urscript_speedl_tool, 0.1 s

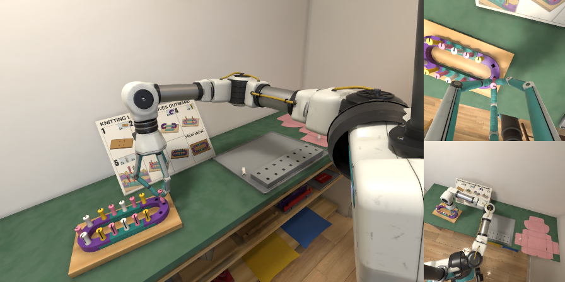R -201 386 469, -3 100 -7, 96 5 28, 7, tips 0 -12 199, 8 4 198, -9 4 198. Base. Camera 1271, -5 44 90, 99 11 0

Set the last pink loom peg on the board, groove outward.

speedl(in_tool([-0.002, -0.004, 0.016, -0.06, -0.02, 0.00]), a=5)
rq_move(255)
set_thumb([0.000, 0.000, 0.000])
set_index([0.000, 0.000, 0.000])
set_middle([0.000, 0.000, 0.000])
set_base([0.000, 0.000, 0.00])
